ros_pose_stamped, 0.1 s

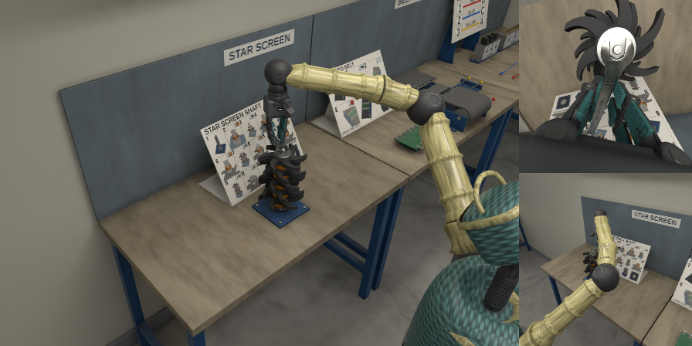R 781 -331 272, 0 0 -100, 72 70 0, 22. Base. Camera 212 806 1062, 39 -70 -60, -87 -49 0
pose: {position: {x: 0.7806, y: -0.3308, z: 0.2720}, orientation: {x: 0.390, y: 0.921, z: -0.002, w: 0.002}}
gripper: {position: 0.0215}
base: {forward: 0.0000, left: 0.0000, turn_left: 0.000}

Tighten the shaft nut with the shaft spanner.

pose: {position: {x: 0.7804, y: -0.3306, z: 0.2735}, orientation: {x: 0.393, y: 0.919, z: 0.002, w: -0.001}}
gripper: {position: 0.0000}
base: {forward: 0.0001, left: 0.0000, turn_left: 0.000}
